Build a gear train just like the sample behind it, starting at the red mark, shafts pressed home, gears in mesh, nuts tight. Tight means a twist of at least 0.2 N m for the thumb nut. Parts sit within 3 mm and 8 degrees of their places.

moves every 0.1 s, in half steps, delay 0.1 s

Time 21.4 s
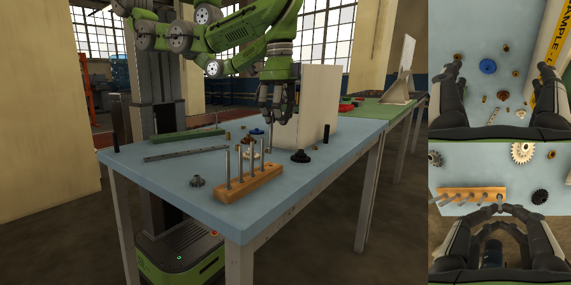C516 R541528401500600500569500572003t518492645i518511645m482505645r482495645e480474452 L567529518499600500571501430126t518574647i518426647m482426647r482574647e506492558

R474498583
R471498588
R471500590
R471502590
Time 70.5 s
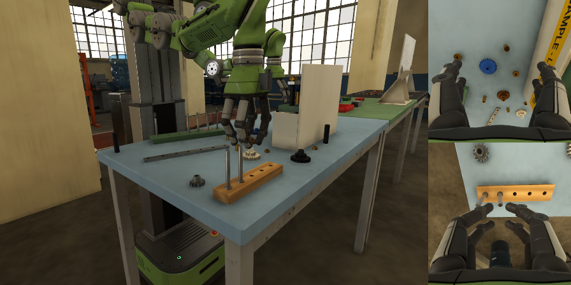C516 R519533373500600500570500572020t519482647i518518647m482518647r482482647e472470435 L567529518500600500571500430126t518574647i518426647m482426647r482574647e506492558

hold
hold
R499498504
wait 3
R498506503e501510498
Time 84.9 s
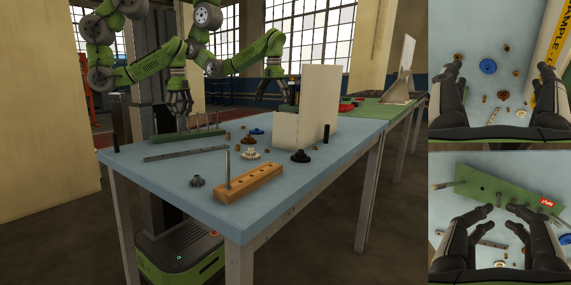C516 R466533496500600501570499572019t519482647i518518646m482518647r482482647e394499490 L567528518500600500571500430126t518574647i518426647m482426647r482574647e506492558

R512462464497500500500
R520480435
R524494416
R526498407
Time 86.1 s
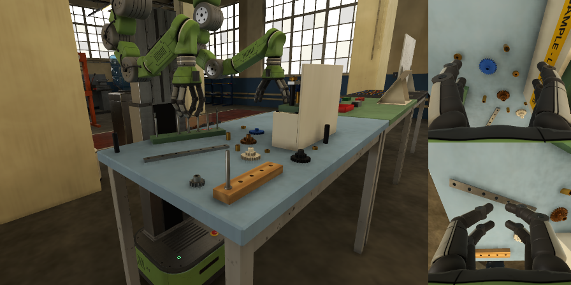C516 R483530440499600501570500572019t519482647i518517646m482518647r482482647e429492492 L567528518500600500571500430126t518574647i518426647m482426647r482574647e506492558

R531498406
R530498405
R529498407
R529498407
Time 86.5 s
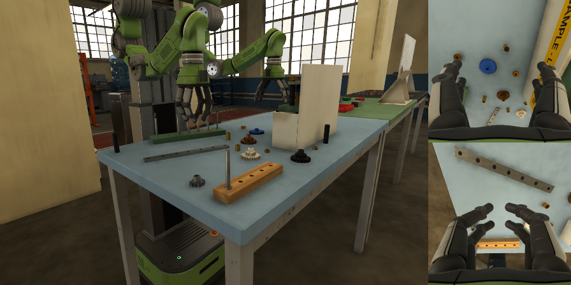C516 R489530420499600501570500572019t519482647i518517646m482518647r482482647e441491478 L567529518500600500571500430126t518574647i518426647m482426647r482574647e506492558

R530498405
R530498405
R530498405
R530498405
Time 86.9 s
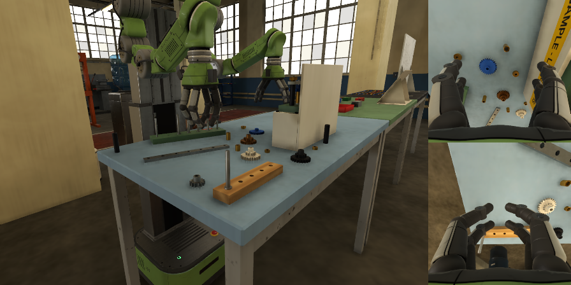C516 R495530399499600501570500572019t519482647i518517646m482518647r482482647e451488461 L567529518500600500571500430126t518574647i518426647m482426647r482574647e506492558

R530498405
R530498405
R530498408
R531498411
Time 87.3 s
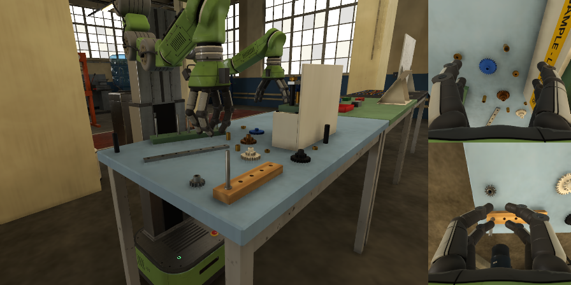C516 R502530379499600502570500572019t519482647i518517646m482518647r482482647e460481444 L567529518500600500571500430126t518574647i518426647m482426647r482574647e506492558

R535504422
R539512440
R537514460
R529510474
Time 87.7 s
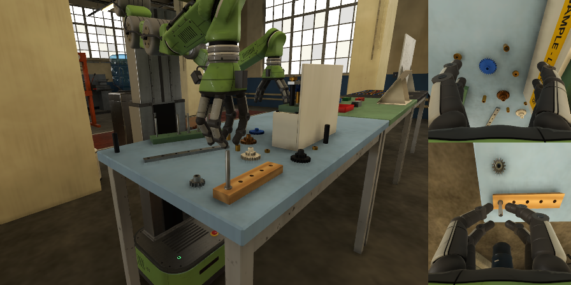C516 R509533366499600502570500572019t519482647i518517646m482518647r482482647e467471432 L567529518500600500571500430126t518574647i518426647m482426647r482574647e506492558

R521506485
hold
hold
hold
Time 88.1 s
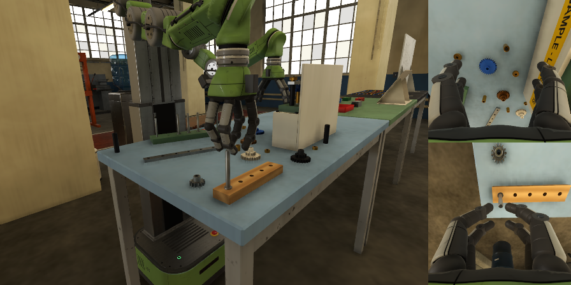C516 R511534365499600500570500572019t519482647i518517646m482518647r482482647e469468430 L567528518500600500571500430126t518574647i518426647m482426647r482574647e506492558

hold
hold
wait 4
R499504504
R499512504
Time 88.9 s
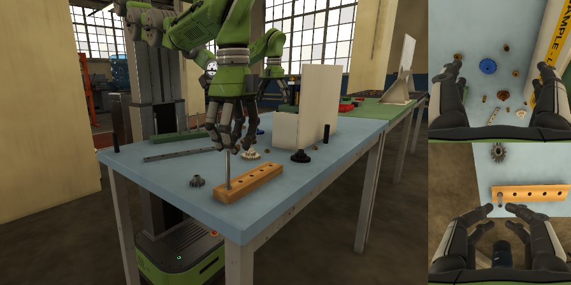C516 R511534365500600500570500572019t519482647i518517646m482518647r482482647e469468430 L567528518500600500571500430126t518574647i518426647m482426647r482574647e506492558

R500516503
R500516503
R500518503
R500516503
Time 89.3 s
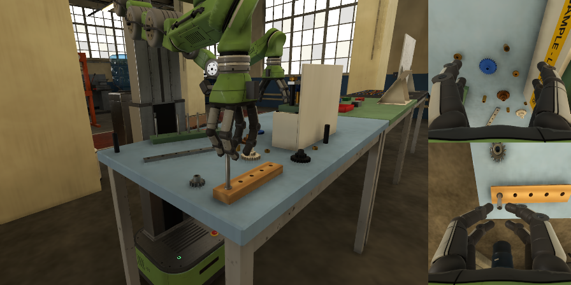C516 R511538365500600500570500572019t519482647i518517646m482518647r482482647e469468430 L567529518500600500571500430126t518574647i518426647m482426647r482574647e506492558

R500508503
hold
R498498503498500499500
hold
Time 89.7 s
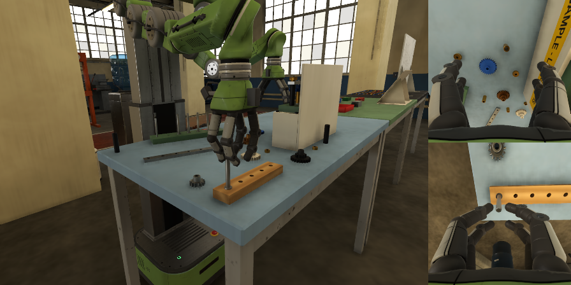C516 R512540365500600500570500572019t519482647i518517646m482518647r482482647e469469430 L567529518500600500571500430126t518574647i518426647m482426647r482574647e506492558

hold
hold
hold
hold
Rt500504499i500498500m500497500r500503500e503480492
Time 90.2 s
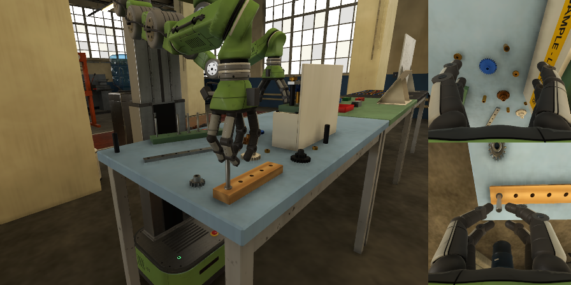C516 R512540365500600500570500572019t519482647i518517646m482518647r482482647e469469430 L567529518500600500571500430126t518574647i518426647m482426647r482574647e506492558

Rt500506499i500496500m500495500r500505500
Rt500506500m500495500r500505500
R498498503t500505500i500496500m500495500r500505500
Rt500505500i500496500m500495500r500505500
